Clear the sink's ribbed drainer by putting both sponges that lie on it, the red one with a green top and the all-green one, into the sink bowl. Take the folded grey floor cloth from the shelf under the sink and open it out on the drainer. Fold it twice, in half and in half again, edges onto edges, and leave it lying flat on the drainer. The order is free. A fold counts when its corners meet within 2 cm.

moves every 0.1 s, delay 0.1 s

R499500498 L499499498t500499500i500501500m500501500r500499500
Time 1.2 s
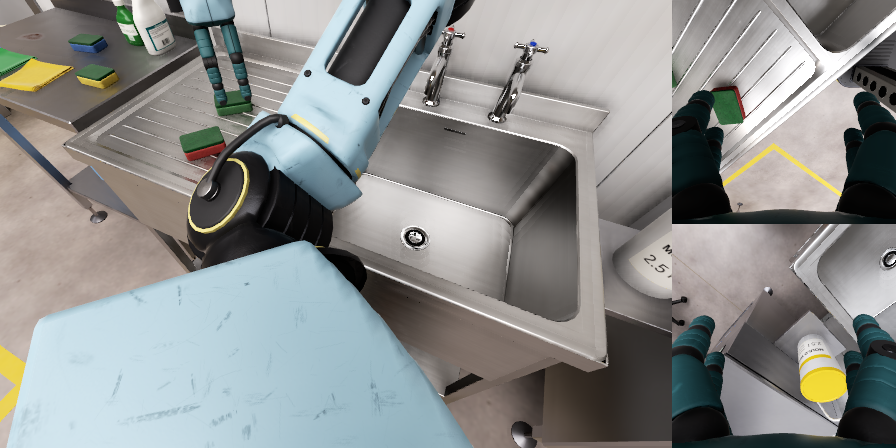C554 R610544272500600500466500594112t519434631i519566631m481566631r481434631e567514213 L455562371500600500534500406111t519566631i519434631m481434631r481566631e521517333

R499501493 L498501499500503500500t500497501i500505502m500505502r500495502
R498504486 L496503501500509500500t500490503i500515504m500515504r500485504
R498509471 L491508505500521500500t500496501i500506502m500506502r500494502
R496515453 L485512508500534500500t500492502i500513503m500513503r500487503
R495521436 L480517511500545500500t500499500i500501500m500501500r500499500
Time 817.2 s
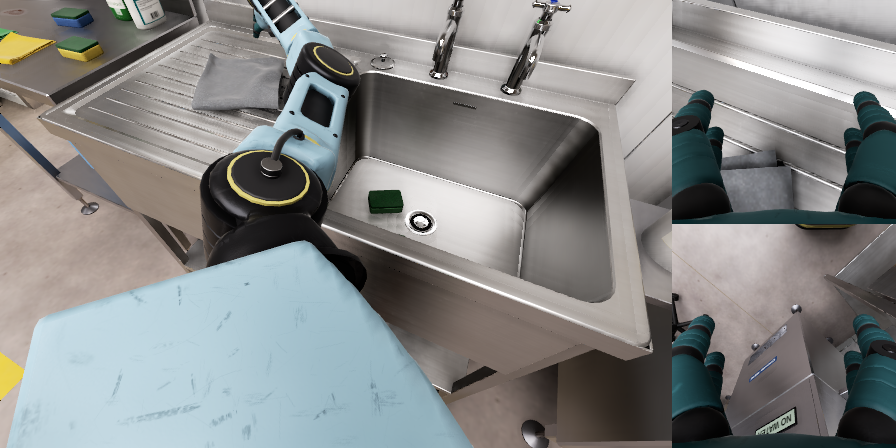C554 R606568204500600500466500594112t519434631i519566631m481566631r481434631e569518137 L466582467501562578600506493111t519566631i519433631m481434631r481566631e493560354

L509501503
hold
hold
hold
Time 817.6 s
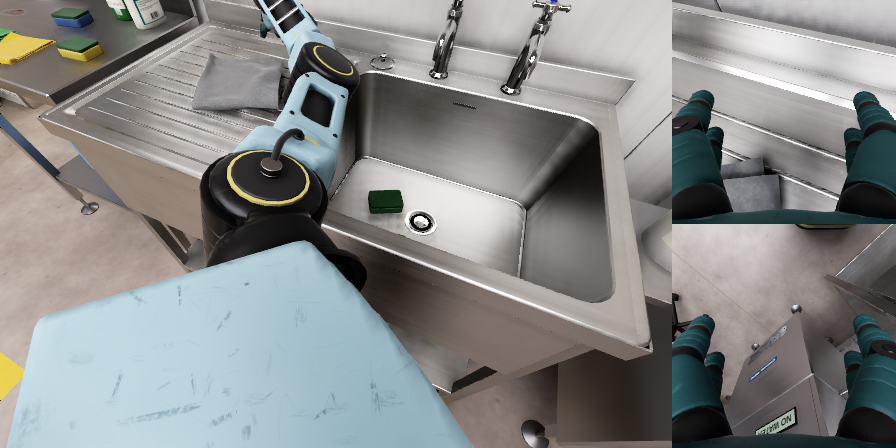C554 R606568204500600500466500594112t519434631i519566631m481566631r481434631e569518137 L468583468503562579599507491111t519566631i519433631m481434631r481566631e493560354

hold
L498499496500499501500t500497501i500504501m500504501r500496501
L495499494500498502500t500493502i500511503m500510503r500489503
L491501489499496504500t500498501i500503501m500503501r500497501
L486502485498495506500t500496501i500508502m500507502r500493502
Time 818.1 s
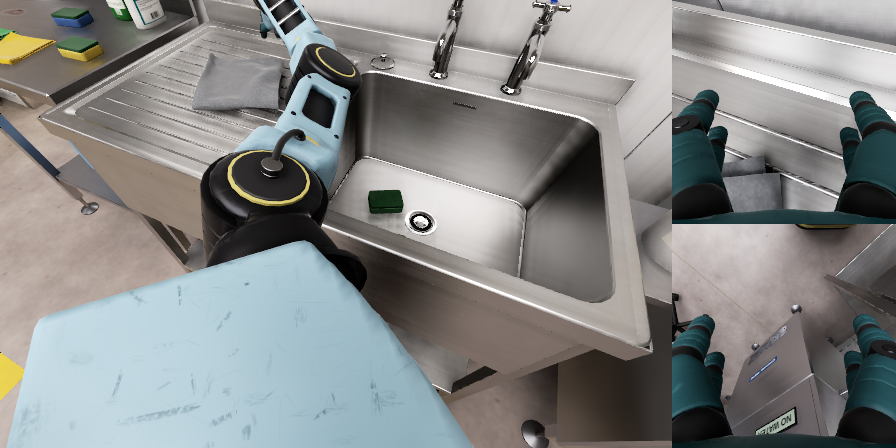C554 R606568204500600500466500594112t519434631i519566631m481566631r481434631e569518137 L467583467500562579599508493105t519562633i519440633m481440633r481560633e495561354

L483503482497493508500t500499498i500500498m500500498r500500498
L481503481497492510500t500493498i500505498m500505498r500494498
L481505481496491510500t500497499i500500499m500500499r500500499
L483506482496492510500t500496501i500506501m500506501r500494501
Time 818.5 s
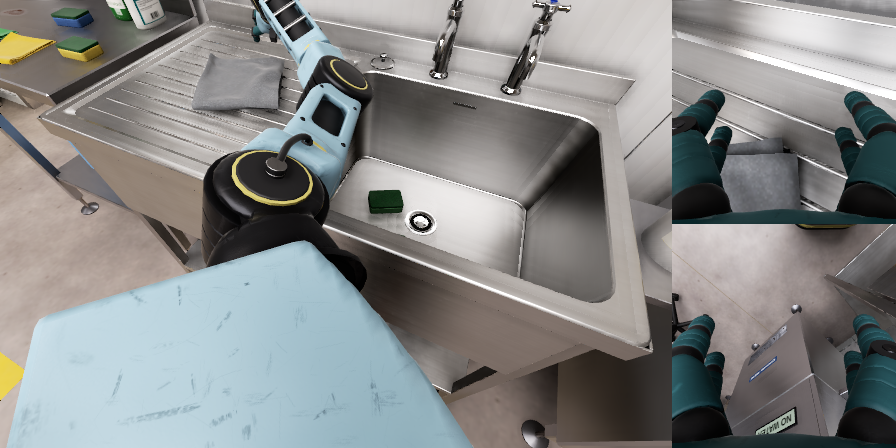C554 R606568204500600500466500594112t519434631i519566631m481566631r481434631e569518137 L461584462489564576598518500097t519556631i519443632m481443632r481556632e499565352

L485508485497494507500t500497500i500502499m500502499r500498499
L489509488i500501499
L493511492499498502500t500498499i500501498m500501498r500499498
L497511496t500498500i500503500m500503500r500497500
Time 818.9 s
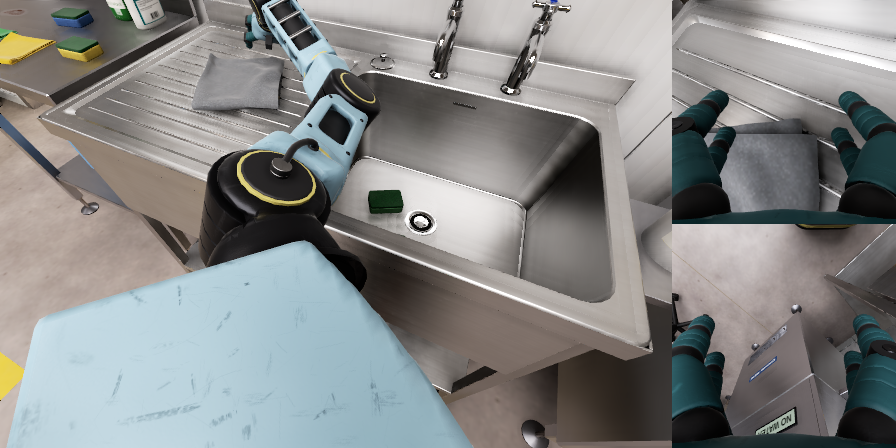C553 R608567207500600500465500594112t519434631i519566631m481566631r481434631e571516140 L458586461481565574597523505091t519553631i519446631m481446631r481554631e503567354

L498509498t500492500i500513501m500513501r500487501
L499507499t500501500i500501500m500501500r500500501
Lt500502500r500503500
hold
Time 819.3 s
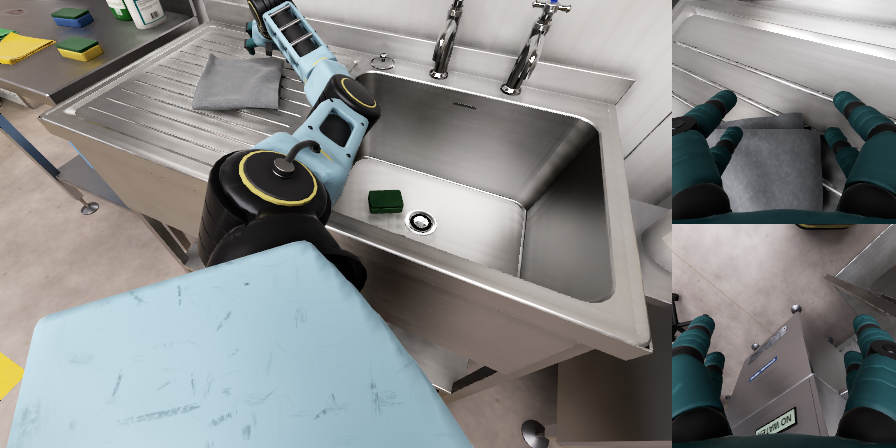C554 R606568204500600500466500594112t519434631i519566631m481566631r481434631e569518137 L457590458480565574597524505085t519552631i519450632m481450632r481550632e502569350

Li500497499r500503499
Lm500498500
Li500499500
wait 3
L499500499
L498502499
L496504499
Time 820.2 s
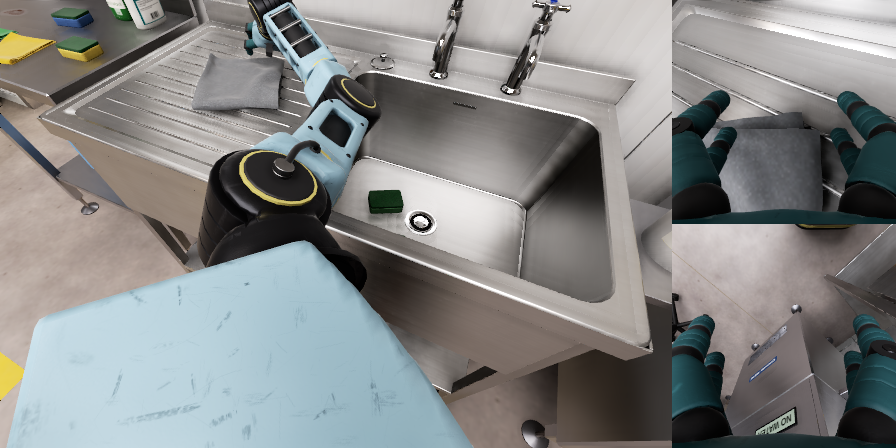C553 R606569207500600500466500594112t519434631i519566631m481566631r481434631e569518140 L457591461480565573597524505089t519552631i519447631m481447631r481553631e501570354

L494503498
L492501498
L492498498
L492496499
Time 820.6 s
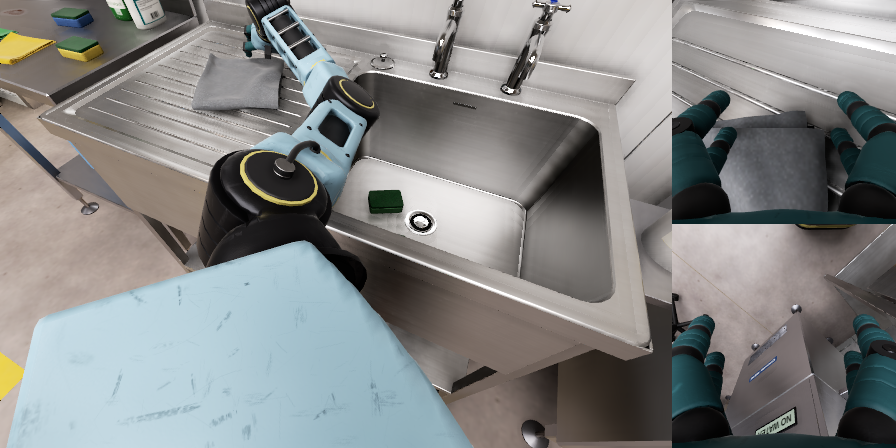C554 R606568204500600500466500594112t519434631i519566631m481566631r481434631e569518137 L455592458480565574597524505089t519552631i519447631m481447631r481553631e501570350

L492494499
L492493499
L492493499
L493494499
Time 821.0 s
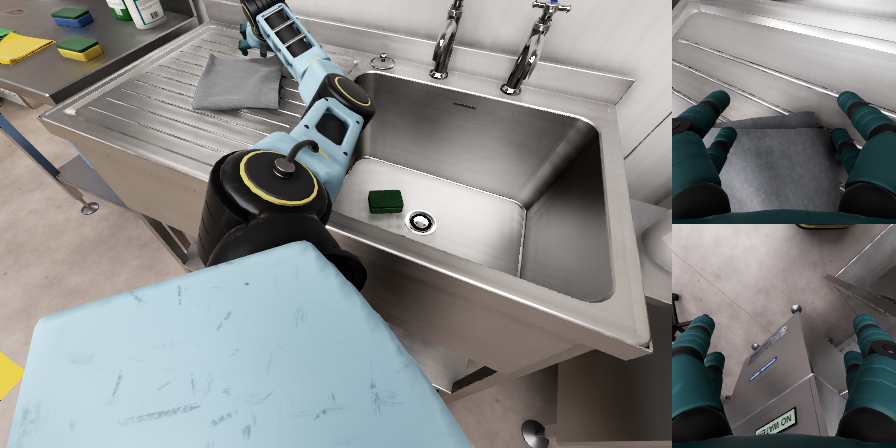C553 R606569207500600500466500594112t519434631i519566631m481566631r481434631e569518140 L453591461480565573597524505089t519552631i519447631m481447631r481553631e499569355

L494495499
L496496499
L497497499
hold
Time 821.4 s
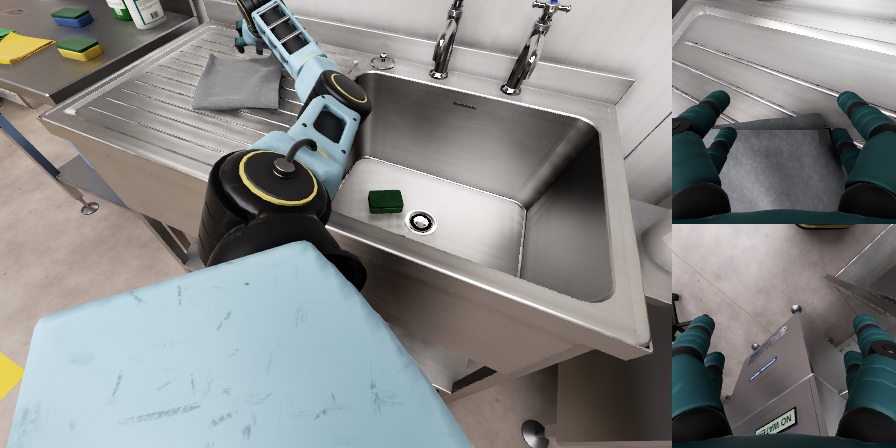C553 R606569207500600500466500594112t519434631i519566631m481566631r481434631e569518140 L451590461480565573597524505089t519552631i519447631m481447631r481553631e498569355

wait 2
L500498499
L501498499
L503498499
L505497499
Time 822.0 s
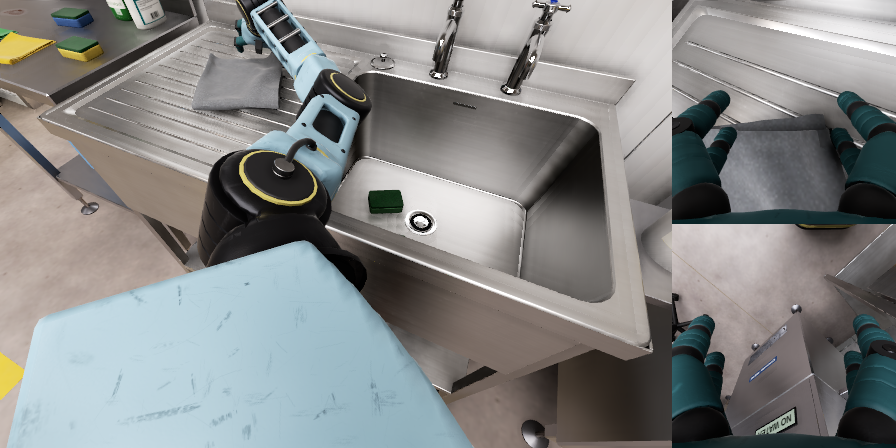C553 R606569207500600500466500594112t519434631i519566631m481566631r481434631e569518140 L451589461480565573597524505089t519552631i519447631m481447631r481553631e498569355

L506497499
L507496500
L507494500
L506492500
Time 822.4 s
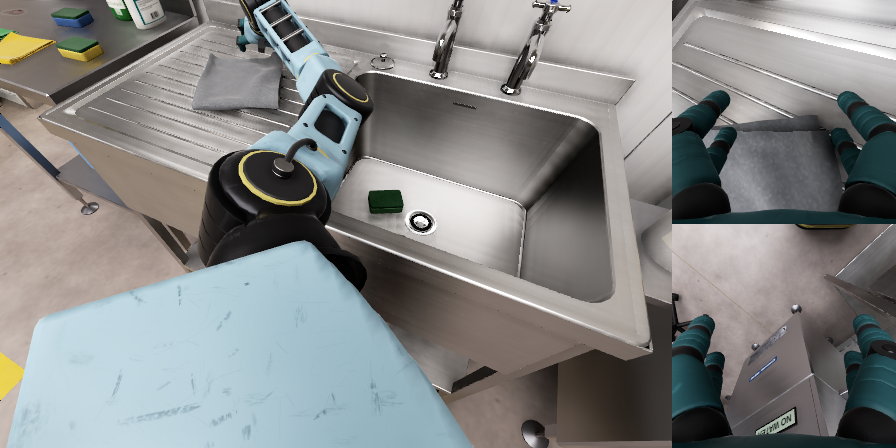C553 R606569207500600500466500594112t519434631i519566631m481566631r481434631e569518140 L453589462480565573597524505089t519552631i519447631m481447631r481553631e499568355

L505490500
L503489499
L502490499
L501492499
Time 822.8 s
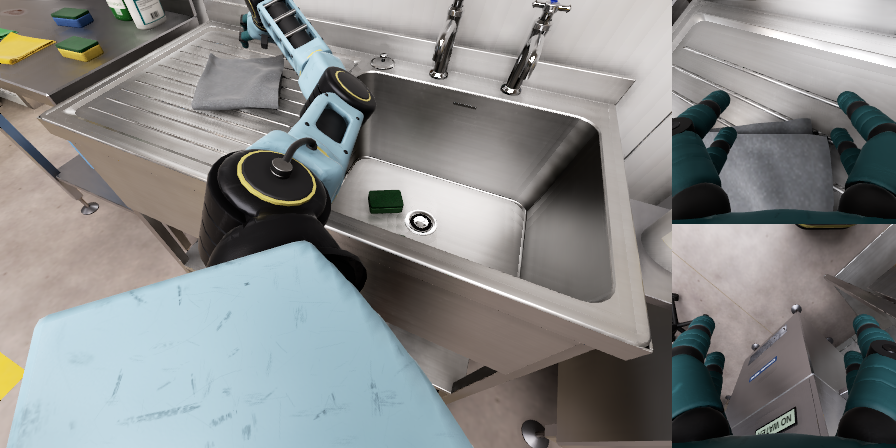C554 R606568204500600500466500594112t519434631i519566631m481566631r481434631e569518137 L455585459480565573597524505089t519552631i519447631m481447631r481553631e500567352

hold
L500497499
hold
hold
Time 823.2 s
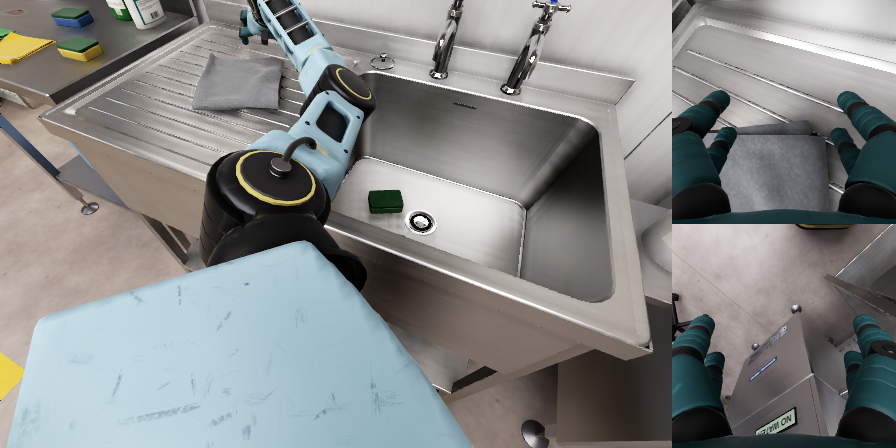C553 R606569207500600500466500594112t519434631i519566631m481566631r481434631e569518140 L455585462480565573597524505089t519552631i519447631m481447631r481553631e500567355

L496498498t500498500i500504501m500504501r500496501
L492497498501499499500t500494500i500510501m500510501r500490501
L485496497501498496500t500496500i500504500m500504500r500495500
L478495497502498494500t500496499i500503499m500502499r500497499
L472494497502497493500t500496500i500502499m500502499r500497499
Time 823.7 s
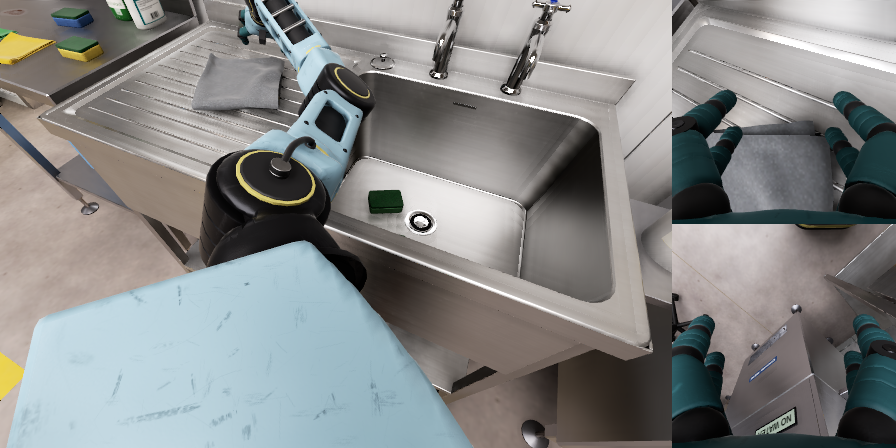C553 R608567207500600500465500594112t519434631i519566631m481566631r481434631e571516140 L453582461480565574597522507079t519548631i519453632m481453632r481547632e499564355

L468493497503497492500t500495500i500509500m500509500r500496500
L466494496503496492500t500495500i500505500m500504500r500495500
L466495496503496492500t500495500i500505500m500504500r500495500
L465496495503497493500t500495500i500504500m500504500r500495500
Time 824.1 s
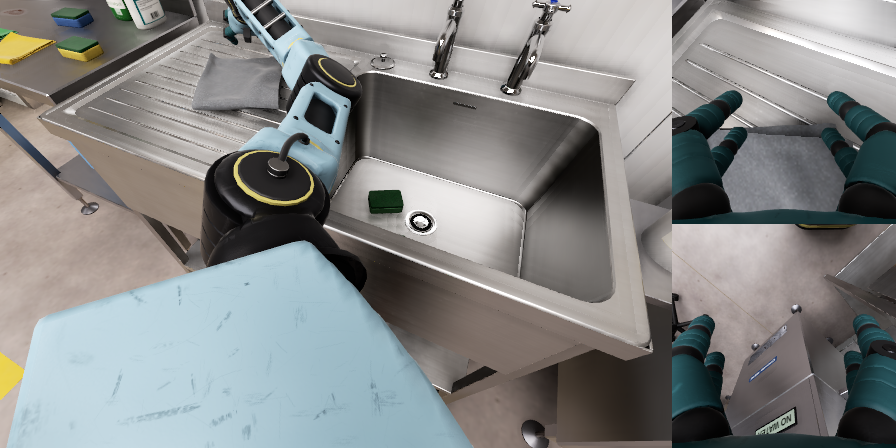C553 R606569207500600500466500594112t519434631i519566631m481566631r481434631e569518140 L443583461483564575599513510067t519542631i519459631m481458631r481543631e492563357

L465498496503498494500t500495500i500505500r500495500
L465499496503498495500t500495500i500505500m500505500r500495500
L465501496502498496500t500495500i500505500m500504500r500495500
L465502495502498496500t500495500i500505500m500505500r500495500
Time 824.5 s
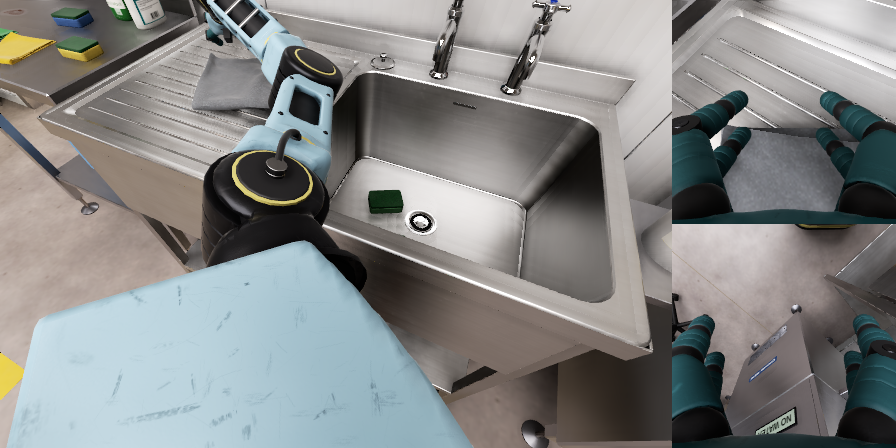C553 R606569207500600500466500594112t519434631i519566631m481566631r481434631e569518140 L433582460486563576599507513056t519536631i519464631m481462631r481537631e484561358

L466503495502499496500t500495500i500505500m500505500r500495500
L467502496502499496500t500495500i500505500m500505500r500495500
L469502496502499497500t500496500i500505500m500505500r500495500
L475501496t500499500i500501500m500502500r500499500
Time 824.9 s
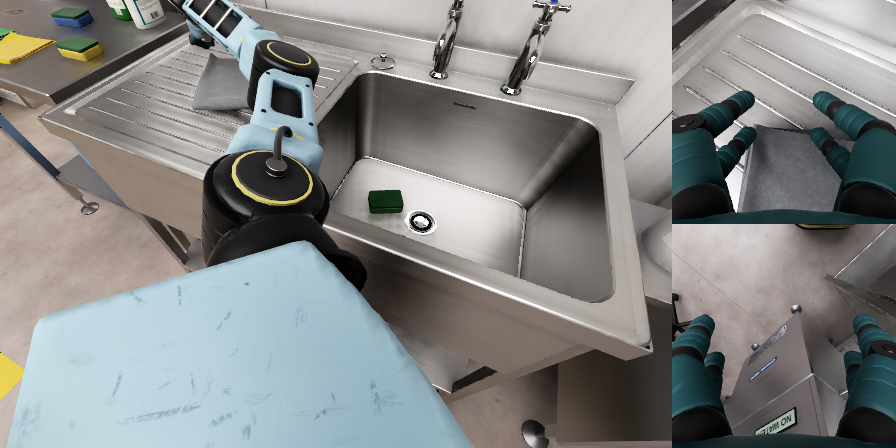C553 R606569207500600500466500594112t519434631i519566631m481566631r481434631e570518140 L422584459487562577599502515045t519530631i519469631m481467631r481532631e476558358

L482501497501499499500t500495499i500507499m500507499r500493499
L490500498501499499500t500499500i500502500m500503500r500498500
Lt500495499i500508498m500508498r500492498
Lt500501500i500499500m500500499r500501500
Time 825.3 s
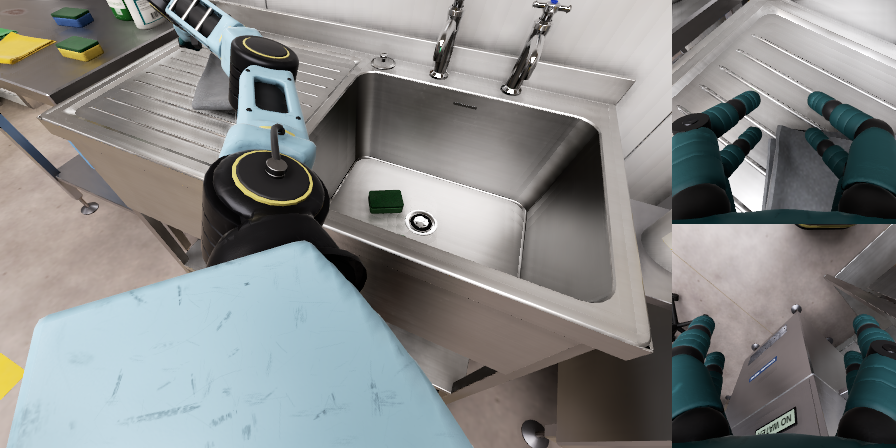C553 R606569207500600500466500594112t519434631i519566631m481566631r481434631e570518140 L417584459487561578599501516037t519527631i519473631m481472631r481528631e472557357

Lm500499500r500501500
hold
hold
L499500498500500499500t500499500i500501500m500501500r500499500
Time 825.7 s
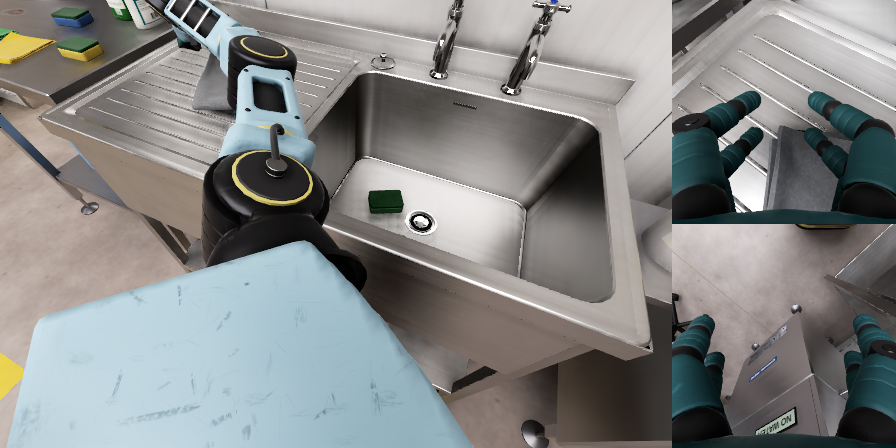C553 R606569207500600500466500594112t519434631i519566631m481566631r481434631e570518140 L417584459487561578599500516038t519528631i519473631m481472631r481527631e472557357

L499502498501500497500t500496500i500507499m500506499r500494499
L499506498503500494500i500503500m500504500r500497500
L498509498504500492500i500505499m500505499r500495499
L498511497504500490500t500497501i500503501m500503501r500497501
L498511497504500490500t500496501m500503501r500497501
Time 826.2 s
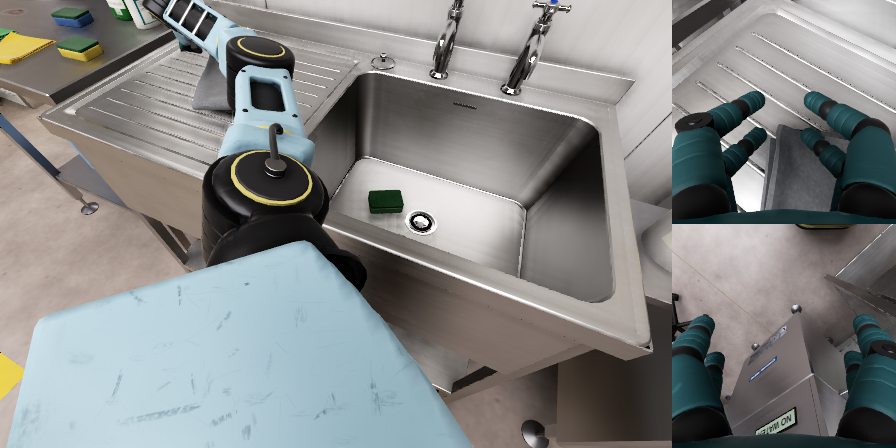C553 R606569207500600500466500594112t519434631i519566631m481566631r481434631e570518140 L416586459491560580599494516030t519524631i519477630m481477630r481523630e471557357

L499509497504500491500t500498500i500503500m500503500r500498500
L499506498503500493500t500492498i500512497m500512497r500489497
L499503498t500499500i500501500m500501500r500499500
hold
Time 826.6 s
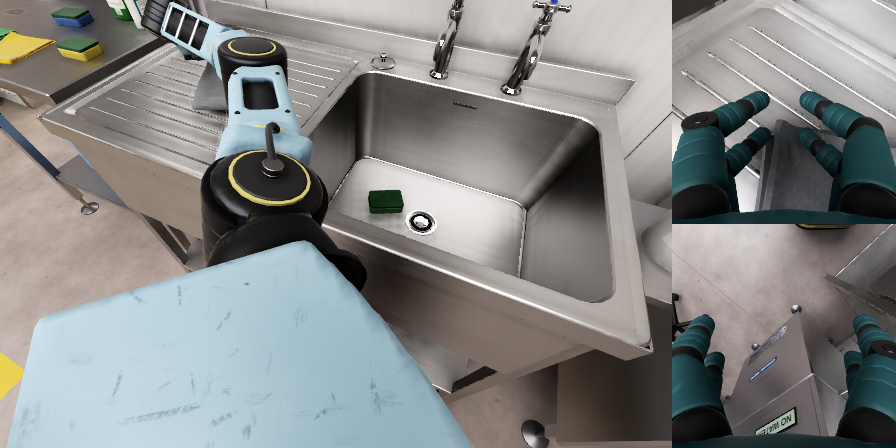C553 R606569207500600500466500594112t519434631i519566631m481566631r481434631e570518140 L416589459497557582598484515017t519518630i519484630m481484630r481517630e470557357

Li500495501
hold
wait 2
L498499498
L496499498
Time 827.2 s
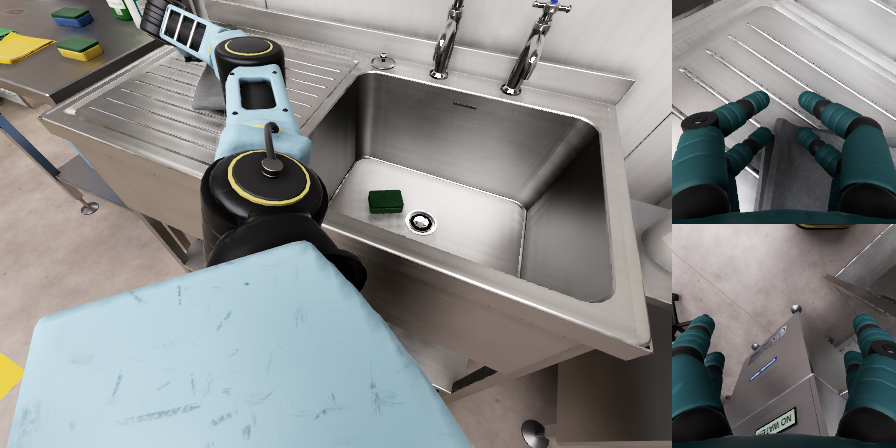C553 R606569207500600500466500594112t519434631i519566631m481566631r481434631e570518140 L416590458497557582597483515023t519520631i519480631m481481631r481520631e470557357

L495499498
L494499498
L493499498
L493499498
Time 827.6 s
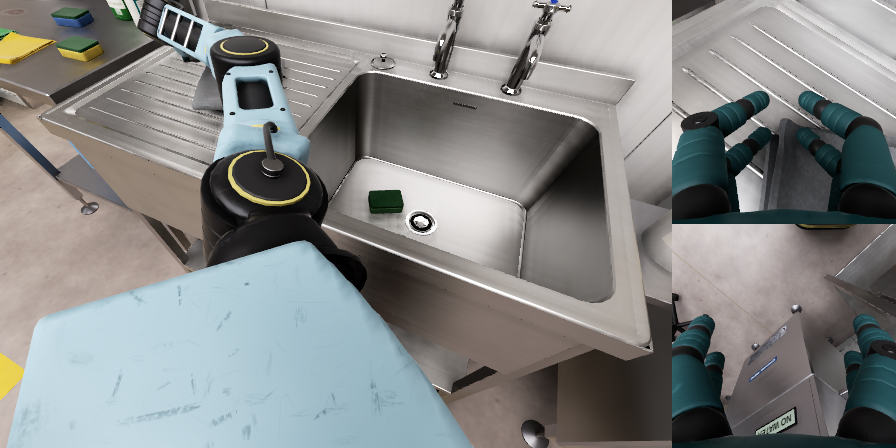C553 R606569207500600500466500594112t519434631i519566631m481566631r481434631e570518140 L415590458497557582597483515023t519520631i519480631m481481631r481520631e468557357

L493499498
L493500498
L493500498
L492499497501499500500
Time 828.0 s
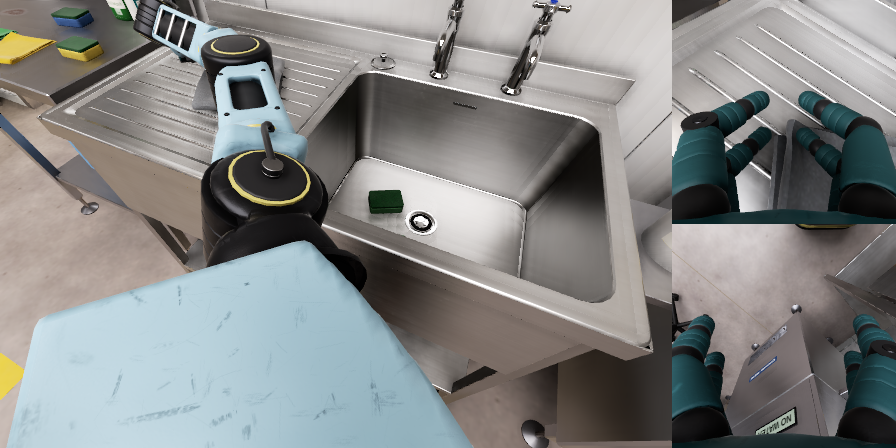C553 R606569207500600500466500594112t519434631i519566631m481566631r481434631e570518140 L412590458497557582597483515023t519520631i519480631m481481631r481520631e465556356

L493499497
L495499498
L496499498
hold
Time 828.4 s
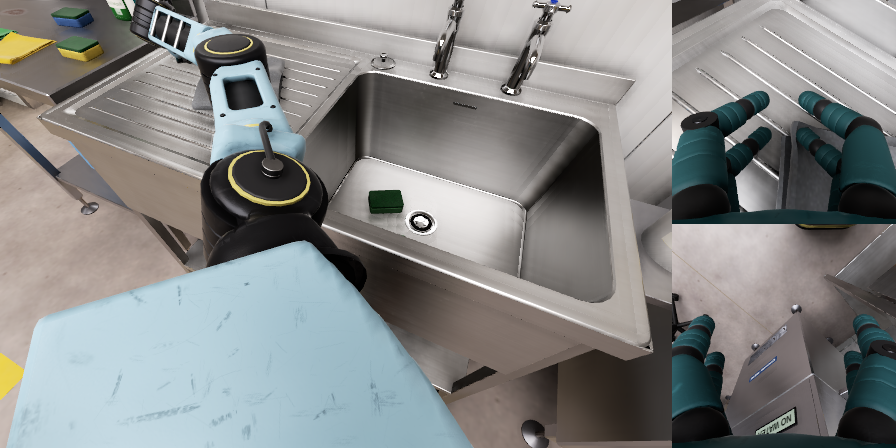C553 R606569207500600500466500594112t519434631i519566631m481566631r481434631e570518140 L411590458496556583597483516023t519520631i519480631m481481631r481520631e464556356

hold
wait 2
L500498499t500503500i500497500m500497500r500503500
L501497499500500501500
L503496499499501503500i500498500
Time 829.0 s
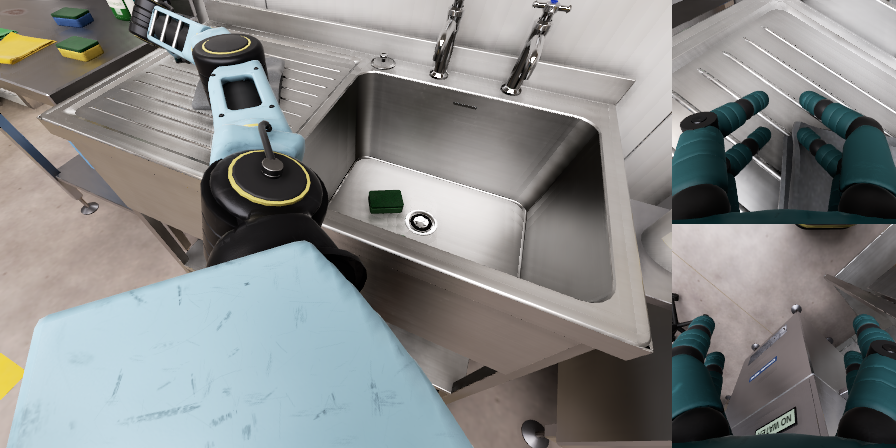C553 R606569207500600500466500594112t519434631i519566631m481566631r481434631e570518140 L411590458496556583597483516027t519522631i519478631m481479631r481522631e464556356

L505494500499501505500t500504500i500496500m500495500r500504500
L506493500499501506500r500504500
L508493501499500506500i500497500
L509494501
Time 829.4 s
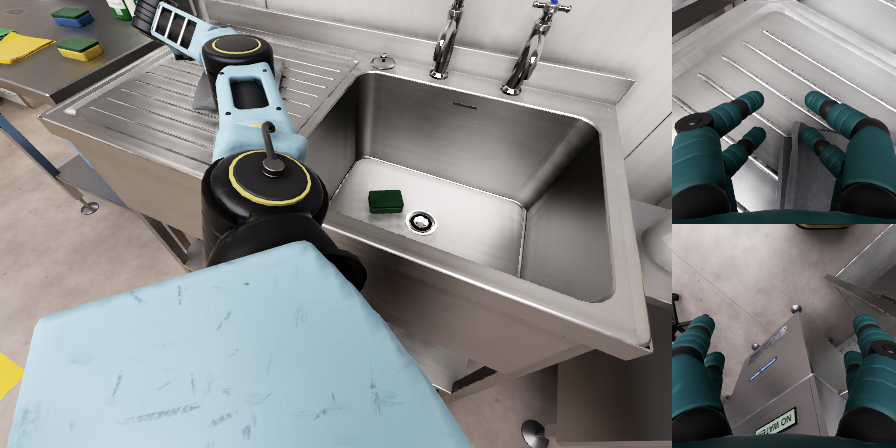C553 R606569207500600500466500594112t519434631i519566631m481566631r481434631e570518140 L412588458494557582598489515034t519525631i519475631m481474631r481525631e467556356

L510497501
L510500501
L508503500
L505506500
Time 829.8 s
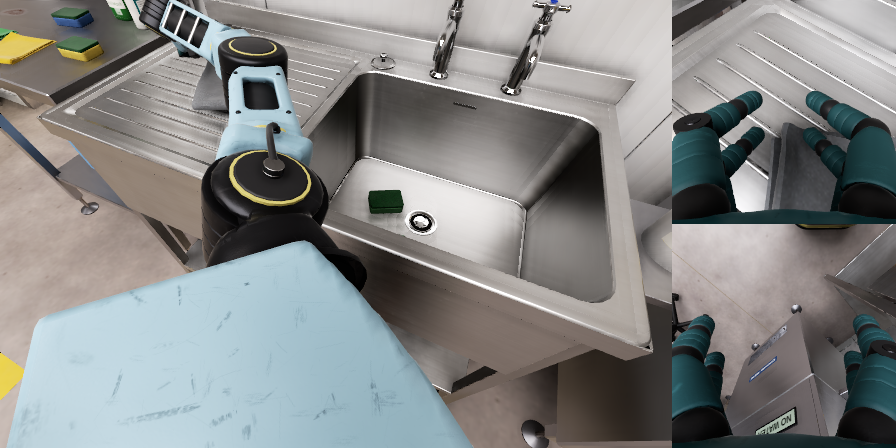C553 R606569207500600500466500594112t519434631i519566631m481566631r481434631e570518140 L415588459492557582598491516035t519526631i519474631m481474631r481526631e471557357

L503507499
L501506499
L500504499
hold
